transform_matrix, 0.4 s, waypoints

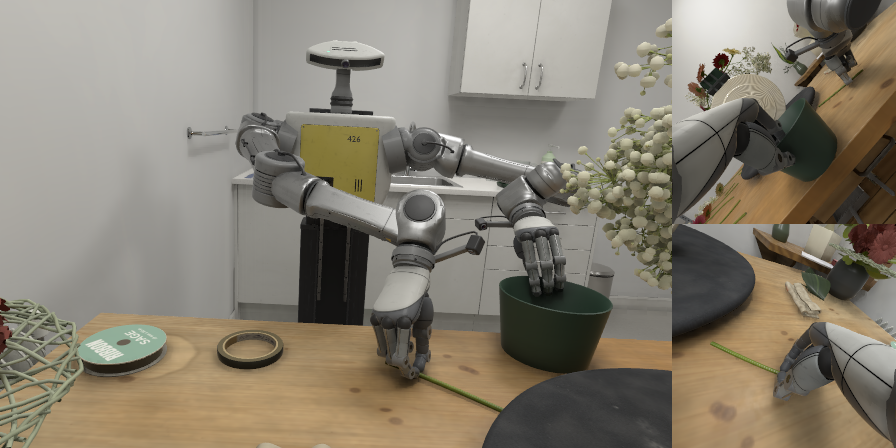R 805 129 7, 14 19 -97, 80 -59 0, 0, tips 19 44 122, 19 60 124, 7 47 73, -11 45 65. L 641 365 83, 54 10 -84, -83 26 -50, 1, tips 17 -39 135, 25 -57 136, 6 -56 135, -11 -62 132. Camera 1363 9 345, -97 0 -23, -1 100 5
right matrix: 0.577 0.804 0.143 0.805 0.780 -0.594 0.195 0.129 0.241 -0.001 -0.970 0.007; gripper: 0.000; thumb: 0.019 0.044 0.122; index: 0.019 0.060 0.124; middle: 0.007 0.047 0.073; ring: -0.011 0.045 0.065
left matrix: -0.169 -0.826 0.538 0.641 -0.959 0.263 0.102 0.365 -0.226 -0.499 -0.837 0.083; gripper: 0.001; thumb: 0.017 -0.039 0.135; index: 0.025 -0.057 0.136; middle: 0.006 -0.056 0.135; ring: -0.011 -0.062 0.132

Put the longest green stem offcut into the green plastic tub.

right matrix: 0.436 0.875 0.209 0.793 0.865 -0.472 0.172 0.126 0.249 0.105 -0.963 0.073; thumb: 0.020 0.052 0.119; index: 0.020 0.053 0.121; middle: 0.007 0.049 0.068; ring: -0.011 0.046 0.061
left matrix: -0.169 -0.825 0.540 0.641 -0.959 0.263 0.102 0.365 -0.226 -0.501 -0.836 0.083; gripper: 0.000; thumb: 0.017 -0.045 0.134; index: 0.024 -0.053 0.135; ring: -0.011 -0.060 0.131
